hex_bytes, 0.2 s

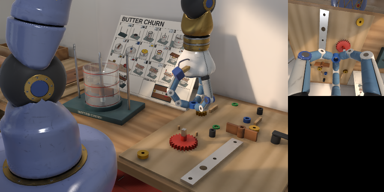R 118 335 710, 1 100 0, -47 1 88, 17, tips 0 -17 132, 15 8 132, -13 7 132. Base. Camera 475, -1 39 92, 100 1 0

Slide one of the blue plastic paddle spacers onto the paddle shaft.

8819CF6F5800800800FC1800800800800800800800800800800800800
